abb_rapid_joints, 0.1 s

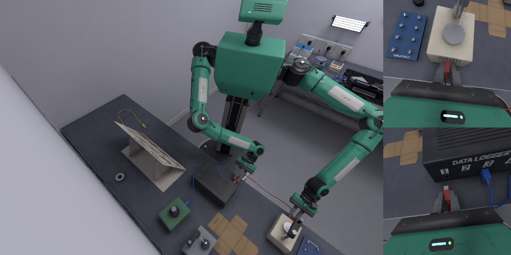R joints 65 -12 -119 81 -148 94 132, 495 125 886, 66 -25 -71, -36 -93 0, 15. L joints 74 64 -118 91 -137 11 43, 616 422 892, 58 -25 -77, -39 -92 0, 15. Torso joints 808. Base. Camera 1033 34 1879, -62 -22 -75, -34 94 1
T_ROB_R: MoveAbsJ [65.5,-11.8,-118.9,81.4,-147.8,94.2,132.3], vmax, fine, tool0;
T_ROB_R: g_MoveTo 14.9;
T_ROB_L: MoveAbsJ [73.7,64.2,-117.8,91.1,-136.8,11.0,43.2], vmax, fine, tool0;
T_ROB_L: g_MoveTo 14.9;
Set_torso [808.4];
Set_base [0.0,0.0,0.0];

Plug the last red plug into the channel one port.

T_ROB_R: MoveAbsJ [65.5,-11.8,-118.9,81.5,-147.8,94.3,132.3], vmax, fine, tool0;
T_ROB_R: g_MoveTo 0.2;
T_ROB_L: MoveAbsJ [73.6,64.3,-117.8,91.2,-136.7,10.9,43.2], vmax, fine, tool0;
T_ROB_L: g_MoveTo 35.9;
Set_base [-0.2,0.0,0.0];
